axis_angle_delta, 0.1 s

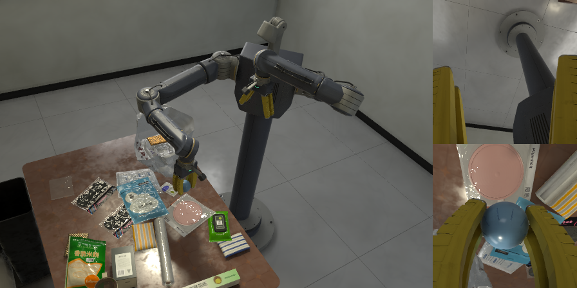R 640 -226 201, 2 0 -100, 87 -50 2, 47. L 365 -3 503, 0 0 -100, -45 -89 0, 110. Camera 1722 84 1456, -74 -13 -66, -25 96 9

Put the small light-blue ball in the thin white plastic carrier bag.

right position: -4.0 -2.5 2.4; rotation: -0.02 0.10 0.99 9.1; gripper: 4.2
left position: 0.0 0.0 0.0; rotation: 0.92 -0.38 -0.10 0.1; gripper: 11.0
